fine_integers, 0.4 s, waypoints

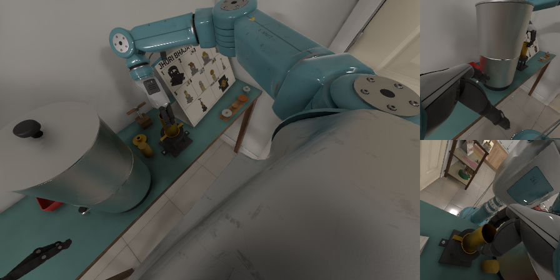R 468 -215 175, 1 0 -100, -95 31 -1, 45, tips 14 17 124, 21 76 126, 4 76 125. L 313 205 152, -22 -63 -75, -94 33 0, 96, tips 15 12 123, 21 -106 124, 4 -106 125. Base. Camera 129 -52 570, 35 -40 -85, -76 -65 0
46807,-21478,17509,-18372,25421,-47,4457,1398,1658,12393,2101,7614,12563,425,7617,12519,31308,20465,15164,14391,-20314,5475,9600,1513,1195,12310,2122,-10564,12425,406,-10617,12530,0,0,0

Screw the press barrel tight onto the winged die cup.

46794,-21606,17504,-5093,30996,77,2690,1895,5576,11174,1987,4908,11821,402,6123,12156,31295,20463,15169,14393,-20317,5475,9600,1512,1192,12311,2123,-10561,12426,406,-10614,12531,11,12,-5
